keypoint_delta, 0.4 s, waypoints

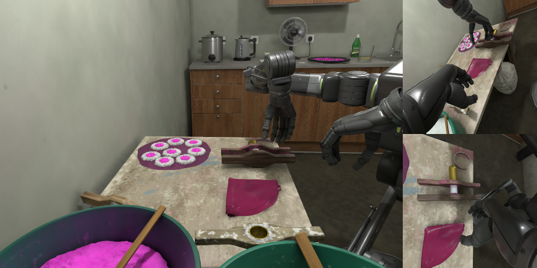R 207 321 787, -27 90 -35, 56 44 70, 62, tips 15 8 124, 21 86 125, 4 85 125, -13 86 121, -28 88 109. L 305 274 522, -4 100 7, 70 8 -71, 27, tips 15 -26 125, 21 -68 126, 4 -67 125, -12 -68 121, -27 -70 109. Camera 476, -1 36 93, 100 3 0

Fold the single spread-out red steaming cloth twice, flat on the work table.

done
